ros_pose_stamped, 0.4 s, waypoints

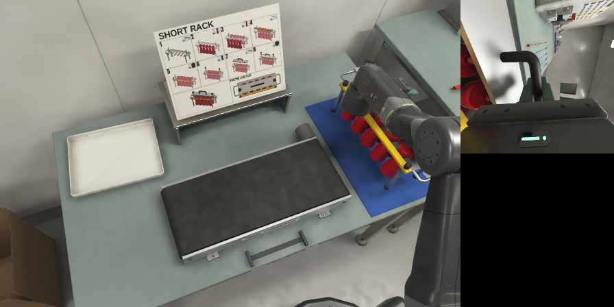R 592 -487 297, -16 -94 -30, -5 -30 95, 16. Base. Camera 304 332 1082, 43 -26 -87, -51 -86 1
pose: {position: {x: 0.5923, y: -0.4873, z: 0.2970}, orientation: {x: 0.805, y: -0.065, z: -0.050, w: 0.588}}
gripper: {position: 0.0157}
base: {forward: 0.0000, left: 0.0000, turn_left: 0.000}

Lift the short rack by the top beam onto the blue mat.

pose: {position: {x: 0.5923, y: -0.4873, z: 0.2750}, orientation: {x: 0.806, y: -0.061, z: -0.053, w: 0.587}}
gripper: {position: 0.0000}
base: {forward: -0.0001, left: 0.0000, turn_left: 0.000}
